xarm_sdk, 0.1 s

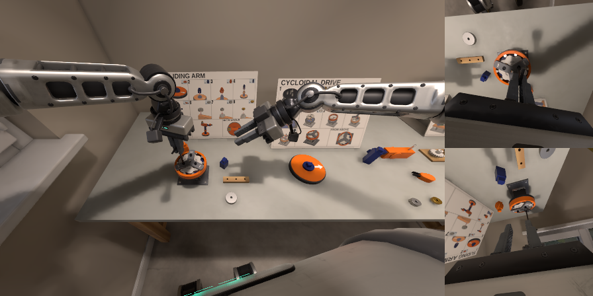R 421 -150 207, 20 74 -64, -97 26 0, 28. L 445 39 178, -1 1 -100, 53 85 0, 5. Base. Head -14 49. Camera 116 -19 530, 64 -16 -75, -25 -97 0
right.set_servo_cartesian([421.0, -149.8, 207.4, -179.7, 50.2, -104.8])
right.set_gripper_position(214)
left.set_servo_cartesian([445.1, 38.6, 177.8, -180.0, -0.9, 148.3])
left.set_gripper_position(36)
base.move(0.0, 0.0, 0.0)
head.move(-14.3, 48.7)

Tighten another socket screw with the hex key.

right.set_servo_cartesian([421.1, -150.0, 207.0, -179.7, 50.1, -104.8])
left.set_servo_cartesian([444.8, 37.6, 178.8, -180.0, -0.9, 132.8])
left.set_gripper_position(3)
